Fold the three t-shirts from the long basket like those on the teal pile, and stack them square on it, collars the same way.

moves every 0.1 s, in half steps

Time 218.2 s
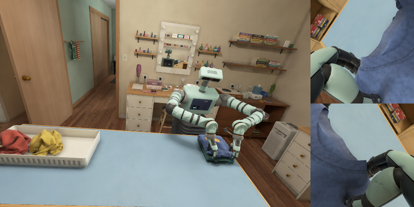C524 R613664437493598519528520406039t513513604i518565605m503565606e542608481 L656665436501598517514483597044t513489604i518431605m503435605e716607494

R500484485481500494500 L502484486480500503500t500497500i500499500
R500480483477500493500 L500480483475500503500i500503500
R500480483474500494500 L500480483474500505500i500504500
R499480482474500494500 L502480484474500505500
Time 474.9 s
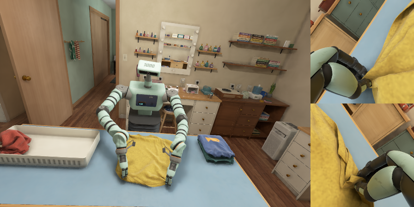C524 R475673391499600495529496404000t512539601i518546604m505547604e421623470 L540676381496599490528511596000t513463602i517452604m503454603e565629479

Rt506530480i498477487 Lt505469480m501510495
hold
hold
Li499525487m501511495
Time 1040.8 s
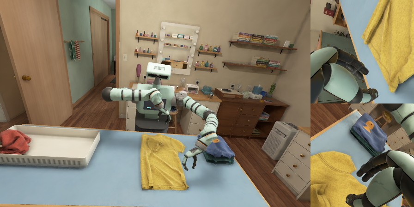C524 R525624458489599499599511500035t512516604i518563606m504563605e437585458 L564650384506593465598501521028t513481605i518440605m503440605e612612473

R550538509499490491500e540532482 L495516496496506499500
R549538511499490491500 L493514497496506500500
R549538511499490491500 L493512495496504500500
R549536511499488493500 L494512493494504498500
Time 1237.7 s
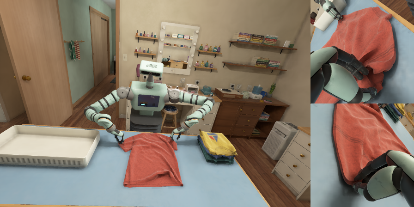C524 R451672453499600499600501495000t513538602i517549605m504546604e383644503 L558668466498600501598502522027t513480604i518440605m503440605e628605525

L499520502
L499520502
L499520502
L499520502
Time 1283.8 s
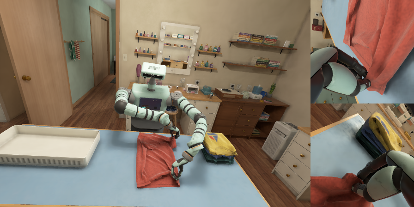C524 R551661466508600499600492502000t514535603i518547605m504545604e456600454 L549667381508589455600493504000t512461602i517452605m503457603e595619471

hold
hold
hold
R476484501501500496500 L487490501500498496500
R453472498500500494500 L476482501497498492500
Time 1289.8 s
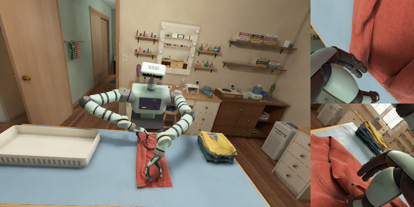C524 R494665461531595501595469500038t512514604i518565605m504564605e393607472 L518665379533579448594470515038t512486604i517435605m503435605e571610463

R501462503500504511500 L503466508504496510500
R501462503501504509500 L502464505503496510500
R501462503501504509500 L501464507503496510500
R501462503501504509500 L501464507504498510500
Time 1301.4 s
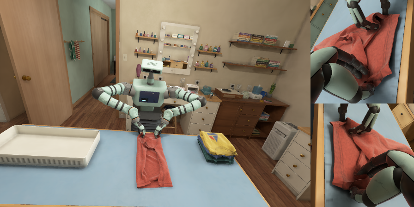C524 R489675485500600498577499436016t514530601i518558604m504561604e404601499 L528676482498600498565503576017t514470602i518442604m503439604e608603518

Rt500509497i499489498m500493499 Lt501491497i500511497m500507499
Ri499492499m500494500 Lt500495499i500507498m500505500
Rt500505499i500493499m500495500 Lt500495499i499506499m500505500
Rt501506498i500493498m500495500 Lt500494499i499507499
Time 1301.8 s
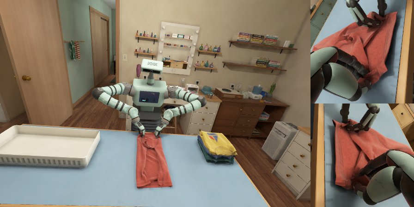C524 R489675485499600499577500436004t514536600i517550603m504554603e404601499 L528676482498600499565502576003t514463600i518450603m503445603e608603518

Rt501508498i500492498m500495500 Lt500493498i499508498m500504500
Rt501508497i500491497 Lt501492497i500509497m501504500
Rt501509497m500495499 Lt501491497i500510497m501505500
Rt501510496i499490497m500495499
Lt501490496
Ri499489497m500495499 Li499511496m500505499
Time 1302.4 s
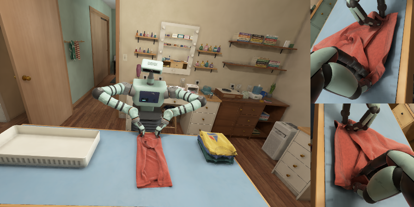C524 R489675485499600499577500436001t514536601i517550604m503550604e404601499 L528676482498600499565502576001t514463601i517451604m504449604e608603518

Lt501489495
Rt501511495i500488496
Rt501512495m500495498 Li500512496m500505499
hold
Rt501513495 Lt501488495
hold
Ri499488495m500495498 Li499512495m500505498
Lt501487494
Ri499487495
R499502502 L503502503
R498490499 L503492499
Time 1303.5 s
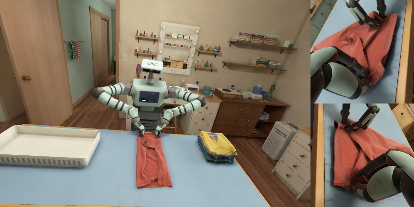C524 R488675485499600499577500436001t514536602i518550605m503549604e404600499 L528676482498600499565502576000t514464602i517451604m503450604e608603518

R499478497 L503480497
R500470496m501495498 L501470496
R500466496t501514494 L501466498
R499468497 L501466498
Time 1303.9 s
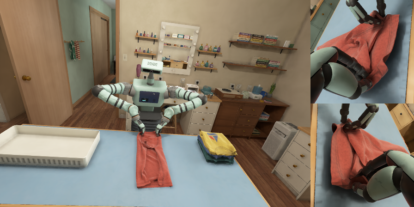C524 R488669483499600499577500436000t515536602i518550605m504549604e403596500 L528670481498600499565502576000t514464602i517451604m503451604e608598519

R499468497 L500468496
R500468496m500495498 L500468496
R500470496 L501470496
R501480498 L501482498
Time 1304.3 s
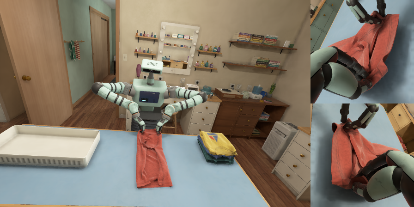C524 R488663482499600499577500436000t515536602i518550605m504549604e403591501 L529664479498600499565502576000t514464602i517451604m503451604e608594520

L499492502
R499498502
hold
hold
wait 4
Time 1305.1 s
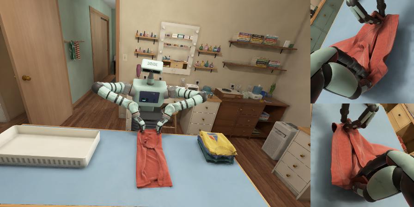C524 R488663482499600499577500436000t515536602i518550605m504549604e403591501 L528663479498600499565502576000t514464602i517451604m503451604e608593520

R501484492503508503500e514480497 L500484489503492497500
R503470477506516507500 L501470477506484496500
R504466474506518507500 L502466473506482496500
R503466471506518507500 L502466473507482494500e476468490
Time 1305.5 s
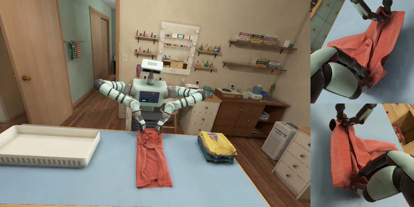C524 R489657477495600504569506428000t514536602i518550605m504549604e407585501 L529658475501600504556496583000t514464602i517451604m503451604e605589519

R503464471506518507500 L502466473507482494500
R504464469504518506500 L503466471507482494500
R503470465506516507500 L503470465509484495500
R504470458509514506500 L502470458510486496500m500505498
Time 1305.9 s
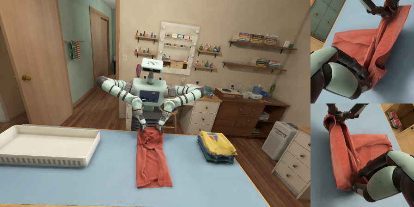C524 R490650470491599510559514420001t514536602i518549605m504549604e412579501 L530651467504599511544489589000t514464602i517451604m503451604e600583517

R505470457510514506500 L503470456510486496500
R503470456510514508500i499487495 L503468456509486495500
R505470457508514507500 L503470456509486495500
R505472461507512505500 L503472460509488495500
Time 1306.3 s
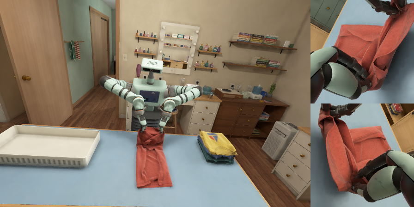C524 R491643460487597519549523416001t514536602i518549605m504549604e419576499 L531645458506598520534480592000t514464602i517451604m503451604e593580514

R503482477503506503500i499487495m500494498 L501482477505494498500
L500492496
Rt501515493
hold
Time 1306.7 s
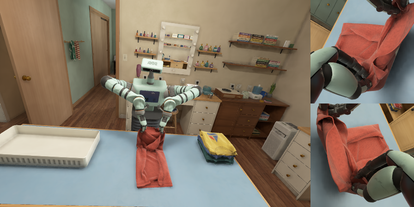C524 R491642458486597520548524415000t514535603i518549605m503548605e421576498 L531644456506598521533478592000t514464602i517451604m503451604e591579513

Rt501516493i498487494
hold
hold
R499496502
hold
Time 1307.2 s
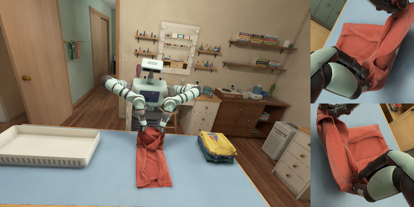C524 R491642458486597520548524415000t513536603i516549605m503548605e421576498 L531644456506598521533478592000t514464602i517451604m503451604e591579513

B503500500
B512500500
B525500500
R500504494503500499500 B536500500
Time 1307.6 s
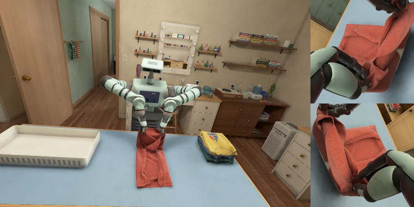C524 R492641451487597520548524415000t513536603i516549605m503548605e422576492 L532643449506598520533479592000t514464602i517451604m503451604e591580507

B544500499
B549500499
B549500500
R499492508 B544500500
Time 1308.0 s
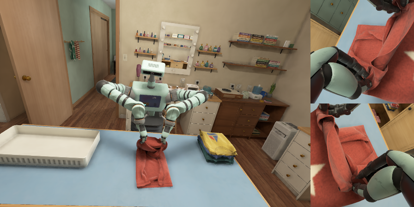C524 R494643428487597521548525416000t513536603i516549605m503548605e423576472 L534644426506597521533478592000t514464602i517451604m503451604e593580486

B536500499
L499492508 B525500499
B513500500
hold
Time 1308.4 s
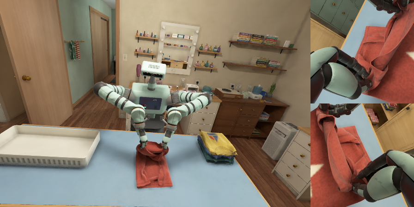C524 R494642419487597521548525416000t513536603i516549605m503548605e424576461 L534644417506598521533478592000t514464602i517451604m503451604e594579475

hold
hold
hold
hold
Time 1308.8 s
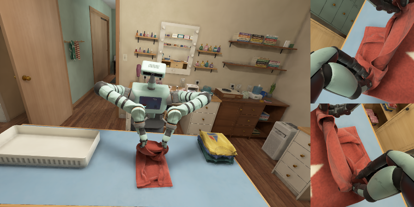C524 R494642420487597521548524416000t513536603i516549605m503548605e424576461 L534644418506598521533478592000t514464602i517451604m503451604e594579474

hold
hold
hold
hold
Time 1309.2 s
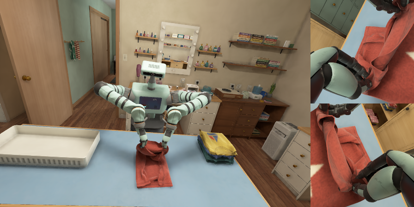C524 R494642420487597521548524415000t513536603i516549605m503548605e424576461 L534643418506598521533478592000t514464602i517451604m503451604e594579474

hold
R504506484502502501500 L502506484503498499500
R506512468506502502500 L506512470505496498500
R506516464507502505500 L507514466507496499500
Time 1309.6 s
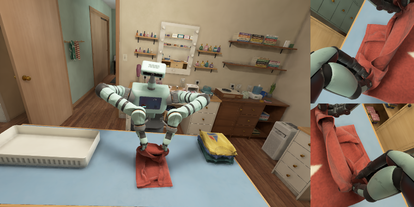C524 R495644415486596524546528416000t513536603i516549605m503548605e427578459 L535646413507597524531475592000t514464602i517451604m503451604e592581473

R506514464505504504500 L507512466505498498500
R505514465506504502500 L507512466505498498500
R505512465506504502500 L507512466505496498500
R506514464503504503500 L505510465505496498500
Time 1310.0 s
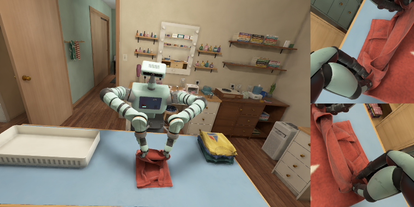C524 R497648407484594529543533416000t513535603i516549605m503548605e434584456 L537649405507595530528470591000t514464602i517451604m503451604e587586469

R505514465503504503500 L505512467505496498500
R503518471 L505516472
R502520475 L503520477
R501520477 L502522479
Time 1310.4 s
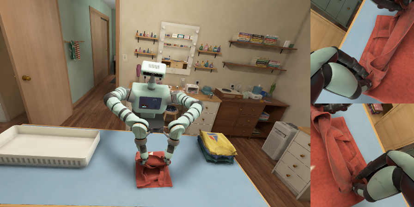C524 R498652400484594531541535416000t513535603i516549605m503548605e440590453 L538654399508594532527467591000t514464602i517451604m503451604e581591466

R502522479 L502522479
R502522479 L502524479
R502522479 L502522479
R502524479 L502522479
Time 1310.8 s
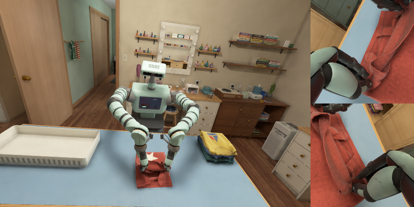C524 R498658394484594531541535416000t513535603i516549605m503548605e445596452 L538660393508594532527467591000t514464602i516451604m503451604e577597464

R502522479e531536493 L500522478
R502522479 L500524478
R502524475 L502524475
R502520475 L502520475
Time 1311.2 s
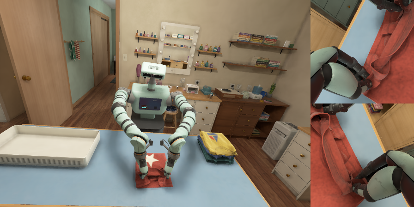C524 R499664388484594531541535416000t513535603i516549605m503548604e452603451 L538665387508595532527467591000t514464602i516451604m503451604e570604461

R501522481 L501522481
R499514491 L503512493
hold
hold
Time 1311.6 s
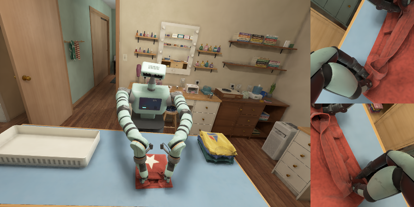C524 R499667385484594531541535416000t513535603i516549605m503548604e461609453 L539668384508595531527468591000t514464602i516451604m503451604e564608461

hold
hold
R497496507
hold
L501496509
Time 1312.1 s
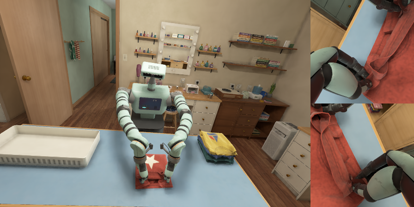C524 R499667385484594531541535416000t513535603i516549605m503548604e460609453 L539668384508595531527468591000t514464602i516451604m503451604e564608461

hold
L500496506
hold
hold
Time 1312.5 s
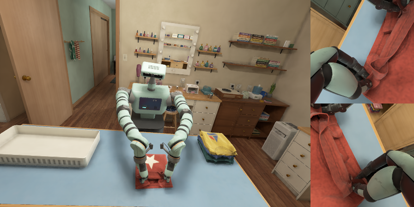C524 R499667385484594531541535416000t513535603i516549605m503548604e460609453 L539668385508595531527468591000t514464602i516451604m503451604e565608461

hold
Rt502512495i501489496m500496498 Lt501490496i501510497m501503499
Rt501503499i501495499m500499500 L500496504t500499500i501503499m501500500
R498496506t500490501i501505500m500507500 Lt499511502i501495501m500494501
Rt499488502i500507501m500508501 L500496504t498512502i500493501m500494501
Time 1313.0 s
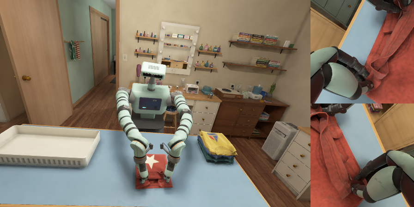C524 R499667385484594531541535416007t513531603i518550605m503551605e461609453 L539668384508595531527468591008t514469603i518450605m504448605e564608461

Rt499487501i500508500m500507500 Lt498512502i500492501m499494501
Rt499494501i500504500 Lt499506501i500496500m500498500
Rt500498500i500501500m500501500 Lt500502500i500499500
Rt500499500i500501500m500502500 Lt500501500m500499500
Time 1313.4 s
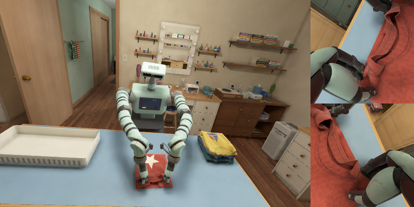C524 R499667385484594531541535416021t513523604i518556605m503556605e461609453 L539668384508595531527468591020t512477604i518444605m504445605e564608461

Rt500496500i500504500m500504500 Lt500505500i500496500m500495500
R497496507
L500496504
hold
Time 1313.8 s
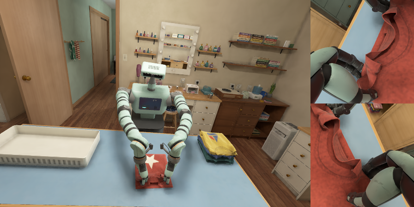C524 R499667385484594531541535416028t512519604i518560605m503560605e462610453 L539668384508595531527468591029t512481604i518440605m504440605e564608461

hold
Rt500498500i500501500m500502500 Lt500501500i500498500m500499500
Rt500495500i500505500m500505500 Lt500505500i500495500m500495500
hold
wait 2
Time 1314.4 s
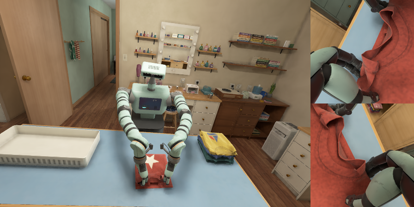C524 R499667385484594531541535416038t512514604i518565605m503565605e462610453 L539668384508595531527468591039t512486604i518435605m503435605e564608461

hold
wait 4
R497492501491500496500 L503492499490500503500
R498490495481500493500 L503490493481500505500
R499490493480500490500 L500490494478500506500
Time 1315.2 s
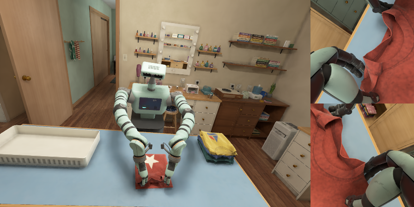C524 R499667383487597522542526413038t512514604i518565605m503565605e455607452 L539667382506597522528477593039t512486604i518435605m503435605e569607461

R499492493480500490500 L500492494478500506500
R499492491480500490500 L504492491478500506500
R500492489480500490500 L504492491480500507500e520494504
R500492489479498487500 L503494488480500507500
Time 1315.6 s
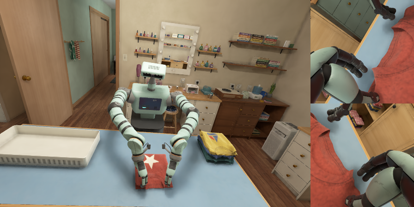C524 R499666379494600507544509411038t512514604i518565605m503565605e447604451 L539666378501600506528494596039t512486604i518435605m503435605e576604462

R497492486479498487500 L502492486478502506500
R498494484480498490500 L502494484478502506500
R500496483480498490500e496504499 L502494484478502506500
R499496482480500490500 L504496484478502506500
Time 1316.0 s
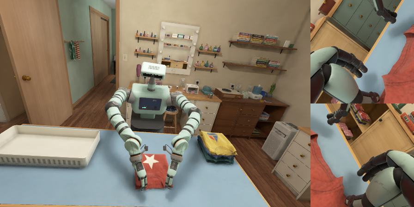C524 R500666374503600492545491411038t512514604i518565605m503565605e443603451 L539666373496599490530511595039t512486604i518435605m503435605e580604463

R500492485480500490500 L504494484480500507500
R500480494 L500482494487500506500
R500470504496500499500 L500470504
R498466510 L501462507
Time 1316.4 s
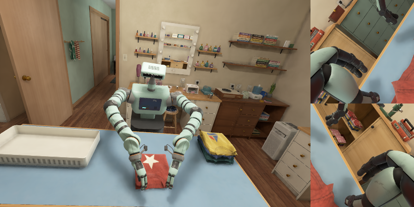C524 R500662372506599485545484412038t512514604i518565605m503565605e441601451 L540662371493598482529519594039t512486604i518435605m503435605e583603464

R498464510 L501462509
R497466514502498501500 L501466513503502499500
R493466517506496502500m500501500 L503468519505504498500i500499500
R493466519507494503500 L503466520505504498500
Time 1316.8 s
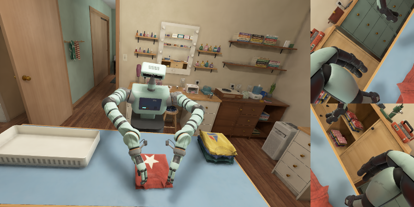C524 R499655374505599487547486413039t512514604i518565605m503565605e438597452 L540654373494599484531517593039t512487604i518435605m503435605e585599465

R492466520505494504500t501499500i500501500 L503466520507504499500
R492466520505496504500 L503466520508504497500e499482502
R494466521507496503500t500499500 L503466520508506497500m500499500
R493466519507496503500 L505466519507506499500
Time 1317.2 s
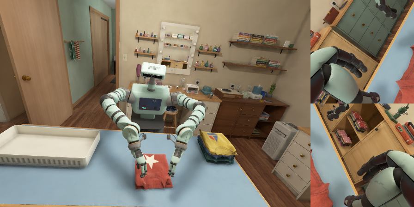C524 R497648378503600492550491414040t513513604i518566605m503566605e435593453 L541648377495599490535511593040t512487604i518435605m503434605e587594467

R493468517506496502500 L503466519505504498500
R497478512 L501478513
hold
R499498504
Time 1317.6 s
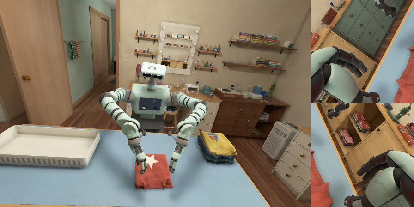C524 R496645380502600494552493415040t513513604i518566605m503566605e433591454 L542644379496600492536509593040t512487604i518435605m503434605e588592468

hold
L501498503
hold
R499494504
hold
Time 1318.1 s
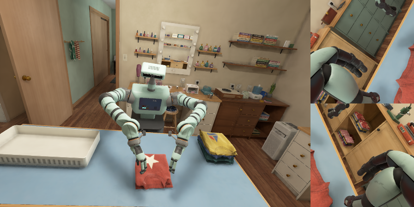C524 R496645380502600494552493415040t513513604i518566605m503566605e433591454 L542644379496600492536509593040t512487604i518435605m503434605e588592468

hold
hold
R490482526505492504500e490490504 L507482526505508498500
R481468548508482507500 L512468550509518495500
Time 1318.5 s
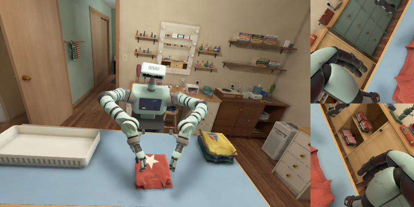C524 R494643383501600496555496417040t513513604i518566605m503566605e432589454 L543642382497600494540506591040t512487604i518435605m503434605e590591468

R478460556508480507500 L510462560509520495500
R478462556508480507500 L511462558510520496500
R476464555510480508500 L512462556511520494500
R476464553510480508500 L512464556511520494500
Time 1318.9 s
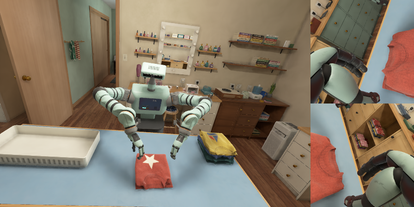C524 R489635395495600501567504426040t513513604i518566605m503566605e423584458 L545635394501600501554498584040t512487604i518434605m503434605e598587474

R477462551510480506500 L512464556510520496500e520480521
R476462553510480508500 L512462556511520494500
R478460556508478507500 L513460559511520494500
R477470551510480506500 L511470554510520496500
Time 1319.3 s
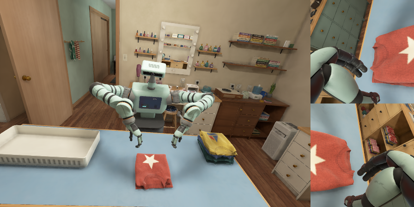C524 R483627406489599506578512438040t513513604i518566605m503566605e416579462 L548627407506600507566490575040t512487604i518434605m503434605e603582479

R486478529507488505500 L505480530
R496492509 L503492510503504499500
hold
hold
